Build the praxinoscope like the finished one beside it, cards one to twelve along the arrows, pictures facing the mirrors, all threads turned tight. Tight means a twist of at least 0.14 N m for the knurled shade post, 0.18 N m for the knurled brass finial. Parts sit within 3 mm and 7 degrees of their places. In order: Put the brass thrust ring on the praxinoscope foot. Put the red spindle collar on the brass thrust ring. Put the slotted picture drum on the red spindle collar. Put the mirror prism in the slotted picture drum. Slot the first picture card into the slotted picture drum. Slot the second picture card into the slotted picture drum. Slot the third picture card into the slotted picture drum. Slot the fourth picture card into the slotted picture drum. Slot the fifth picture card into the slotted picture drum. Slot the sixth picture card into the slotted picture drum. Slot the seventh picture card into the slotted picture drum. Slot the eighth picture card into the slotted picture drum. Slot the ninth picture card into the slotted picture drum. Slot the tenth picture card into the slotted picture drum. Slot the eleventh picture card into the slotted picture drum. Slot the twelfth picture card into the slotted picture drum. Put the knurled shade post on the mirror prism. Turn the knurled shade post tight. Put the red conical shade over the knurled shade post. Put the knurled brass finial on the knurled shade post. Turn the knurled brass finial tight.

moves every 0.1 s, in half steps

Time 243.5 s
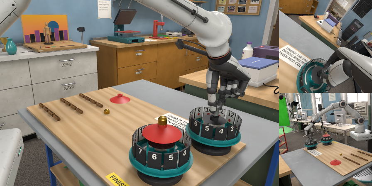C520 R567574427498600500575501567008t521546676i522586677m510564589r485560580l469559572e454477371

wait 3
Rt501505499i501495499m500500502r500500501l500500501
Rt500496500i500504500m500500503r500499503l500499502
Rt498495500i502504500m500499504r500499504l501499503
Rt492498500i507502500m500499504l501499503
Rt486503500i513497500m500500503r500500503
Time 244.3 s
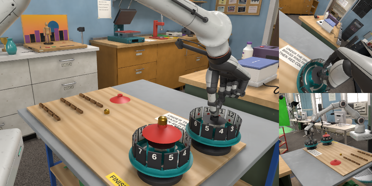C520 R567574427498600500575501567013t516542676i527590678m510563594r486559584l469558576e454477371

Rt484508500i514493500m500500503l501500502
Rt490509500i510492500r500499502
Rt498509500i502492499m500500502
Rt506510499i496490498r500500502l500500501
